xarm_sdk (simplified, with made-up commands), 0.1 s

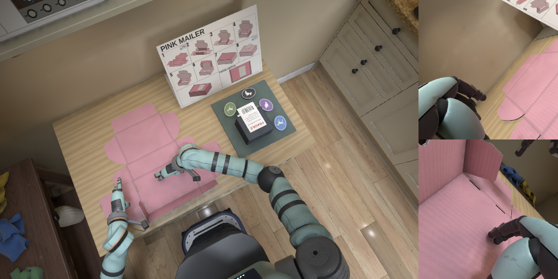R 463 27 883, 1 3 -100, 16 99 3, 81, tips 13 -10 102, 18 89 104, 3 90 105. L 459 196 997, 37 -5 -93, -92 12 -38, 60, tips 13 10 103, 13 -89 104, 5 -37 62. Base. Camera 262 -54 1940, 24 -12 -96, -45 -89 0
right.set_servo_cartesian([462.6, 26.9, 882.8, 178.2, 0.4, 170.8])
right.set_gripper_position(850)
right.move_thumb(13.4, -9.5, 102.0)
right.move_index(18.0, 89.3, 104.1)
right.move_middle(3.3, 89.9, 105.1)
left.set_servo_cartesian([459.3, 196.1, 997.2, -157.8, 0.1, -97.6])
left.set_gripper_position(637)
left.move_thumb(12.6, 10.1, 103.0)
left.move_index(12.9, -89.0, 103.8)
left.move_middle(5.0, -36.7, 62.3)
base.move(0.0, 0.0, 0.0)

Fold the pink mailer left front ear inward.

right.set_servo_cartesian([463.0, 26.1, 881.6, 178.5, 0.1, 170.4])
right.move_thumb(17.0, -5.5, 102.8)
right.move_index(17.8, 89.0, 104.3)
right.move_middle(1.5, 86.8, 106.9)
left.set_servo_cartesian([461.1, 198.6, 995.0, -157.9, 0.1, -99.1])
left.set_gripper_position(470)
left.move_thumb(12.6, -3.3, 98.1)
left.move_index(12.4, -78.8, 102.4)
left.move_middle(5.0, -37.1, 62.1)
